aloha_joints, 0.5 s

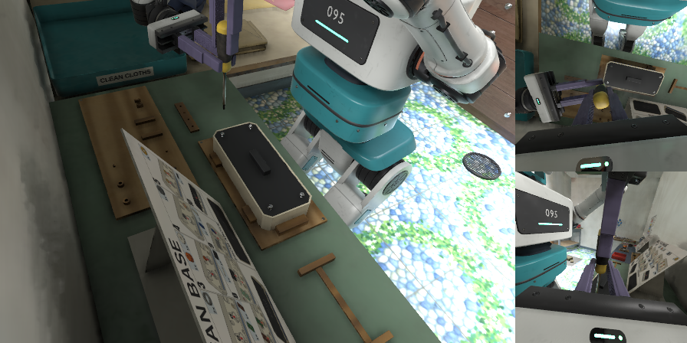R joints 82 67 -92 110 -7 61 84, 353 -83 213, -25 97 -7, 97 25 0, 27. L joints 125 -1 -89 80 125 -95 -82, 352 -79 254, 0 0 -100, -26 97 0, 29. Torso joints 277. Base. Camera 672 467 583, -42 -52 -74, -83 55 9
[2.189, -0.023, -1.560, 1.401, 2.182, -1.666, -1.423, 0.23, 1.427, 1.176, -1.598, 1.916, -0.116, 1.073, 1.461, 0.21, 0.277, 0.000, 0.000, 0.000]

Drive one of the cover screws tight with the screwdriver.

[2.189, -0.023, -1.560, 1.400, 2.182, -1.668, -1.423, 0.00, 1.427, 1.176, -1.597, 1.916, -0.116, 1.074, 1.460, 0.34, 0.277, 0.000, 0.000, 0.000]
